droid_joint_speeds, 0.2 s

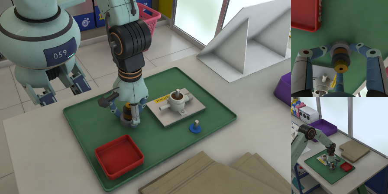R joints 9 40 95 2 36 -157, 501 -81 25, -1 0 -100, -84 55 1, 52, tips 0 -32 146, 31 19 147, -28 17 146. Torso joints 254. Camera 822 -419 531, -46 58 -68, 77 64 3

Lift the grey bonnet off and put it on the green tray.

[0.00, 0.00, 0.00, 0.00, 0.00, 0.00, 0.60, 0.000, -0.034, 0.004, 0.039, 0.020, 0.006, -0.037, 0.017, 0.006, 0.000]
